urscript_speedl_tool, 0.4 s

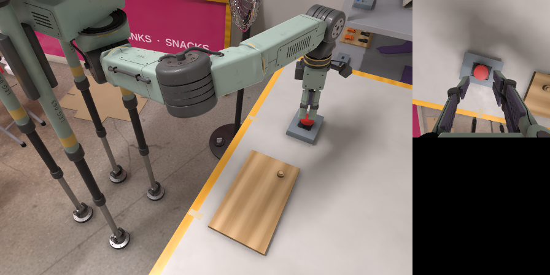R 283 574 631, 10 99 -1, -26 2 -96, 48. Base. Camera 664, -1 74 67, 100 1 0

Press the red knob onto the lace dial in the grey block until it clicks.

speedl(in_tool([-0.056, 0.011, -0.093, 0.12, 0.64, -0.01]), a=5)
rq_move(152)
set_base([0.000, 0.000, 0.000])
